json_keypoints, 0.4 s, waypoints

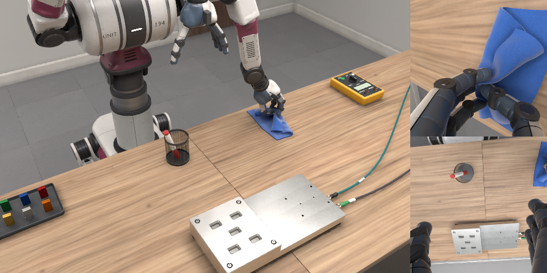R 453 80 410, 0 0 -100, 0 100 0, 126, tips 0 -75 145, 23 74 147, 0 74 147, -23 74 147. L 400 436 60, 1 53 -85, -3 -85 -53, 2, tips 0 11 144, 23 6 144, 0 -9 148, -23 6 143. Camera 1339 -414 920, -68 39 -62, 51 86 -1
{"right": {"points": [453.4, 79.7, 529.5, 453.5, 6.6, 409.6, 453.5, 152.7, 409.5], "thumb": [0.0, -75.3, 145.1], "index": [23.0, 73.6, 146.7], "middle": [0.0, 73.6, 146.7], "ring": [-23.0, 73.6, 146.7]}, "left": {"points": [398.6, 372.8, 161.9, 399.7, 426.8, 54.2, 400.3, 445.6, 65.9], "thumb": [0.0, 10.9, 144.3], "index": [23.0, 6.1, 143.8], "middle": [0.0, -8.9, 148.4], "ring": [-23.0, 6.1, 143.3]}}

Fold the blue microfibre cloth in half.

{"right": {"points": [453.3, 79.6, 529.6, 453.3, 6.5, 409.5, 453.4, 152.6, 409.6]}, "left": {"points": [398.2, 366.4, 155.8, 399.5, 423.4, 49.7, 400.1, 440.2, 60.6], "thumb": [0.0, -3.2, 137.4], "index": [23.0, 8.2, 142.6], "middle": [0.0, 5.2, 142.6], "ring": [-23.0, 7.3, 142.6]}}
